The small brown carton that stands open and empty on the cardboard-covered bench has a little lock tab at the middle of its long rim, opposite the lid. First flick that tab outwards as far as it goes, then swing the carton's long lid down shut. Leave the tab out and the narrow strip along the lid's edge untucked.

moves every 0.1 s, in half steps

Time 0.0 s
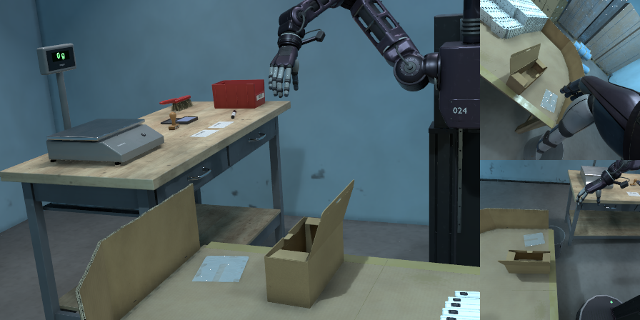C515 R526564650501600506457506410081t513490603i518589604m503590605r489590602l476588586e583502718

R502500498
Rt506503501i500503499m500501500
Rt531522501i501508497m500508499r500503499
Rt549548489i503521488m500521494r499511496l498504498
Rt542569472i504526481m500528489r497523487l495508494
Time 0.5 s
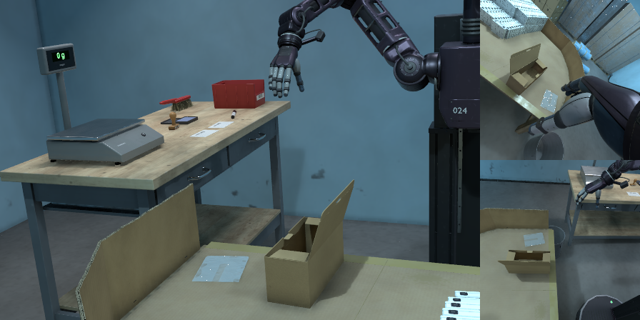C515 R526564650501600506457506410077t543509604i519598601m503599604r489594601l476588585e583503718

Rt509575461i504523481m500525486r496526483l492513488
Rt489553469i502512488m500518487l492512488
Rt483528484i501504496m501508493l495506494
Rt489509496i501502498m501501499r500503497l498502497
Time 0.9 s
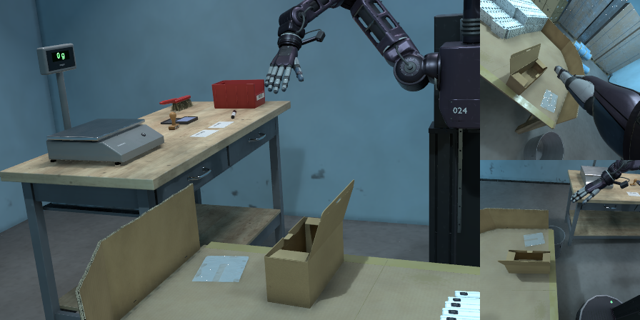C515 R526564650501600506457506410028t557581566i522617585m503625589r486619585l469599577e583503718

Rt496498505i501495505m500478513r500491507l499499501
Rt492491511i502485512m500431512r503450518l502479511
Rt486486514i502479515m501413478r505417495l509445504
Rt480485511i502486509m501435454r506426459l513435476
